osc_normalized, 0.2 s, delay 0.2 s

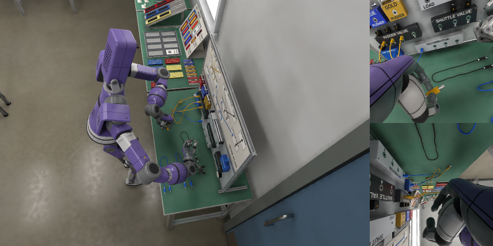R 455 -226 232, 52 76 39, -32 60 -73, 6, tips 18 32 106, 18 62 107, 6 44 74, -10 41 66. L 304 -96 176, -6 -24 -97, -93 -33 13, 1, tips 19 -34 107, 19 -56 108, 7 -46 62, -10 -43 55. Base. Camera 153 -886 1576, 17 50 -85, 98 -19 8

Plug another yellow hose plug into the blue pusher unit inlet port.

[0.000, 0.000, 0.000, 0.000, 0.000, 0.000, 0.86, 0.000, 0.000, 0.000, 0.000, 0.000, 0.000, 0.000, 0.000, 0.000, 0.000, 0.000, 0.000, 0.032, 0.056, 0.038, -0.008, 0.012, 0.070, 0.99, 0.000, 0.000, 0.000, 0.000, 0.000, 0.000, 0.000, 0.000, 0.000, 0.000, 0.000, 0.000, 0.000, 0.000, 0.000]
